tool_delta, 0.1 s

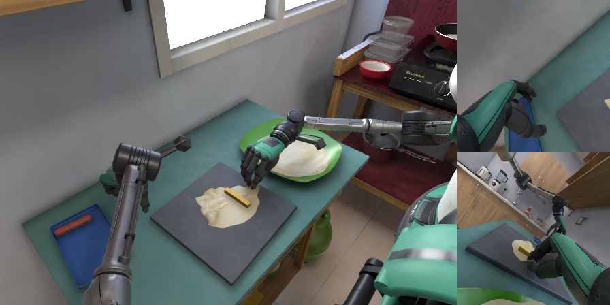R 70 577 555, -41 79 -45, -53 -61 -58, 0, tips 15 40 124, 21 53 126, 4 52 125, -13 47 121, -28 49 109. L -212 512 449, -3 100 3, 66 4 -75, 61, tips 15 -7 125, 24 -85 126, 6 -82 126, -10 -40 66, -21 -39 60. Base. Camera 611, 0 65 76, 100 0 0

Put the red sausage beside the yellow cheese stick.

R500500500t501508498i500494498m500499499r500500500l500500500 L469481504501500502494t500496500i500504500m500503500r500499500l500500500 B500500500
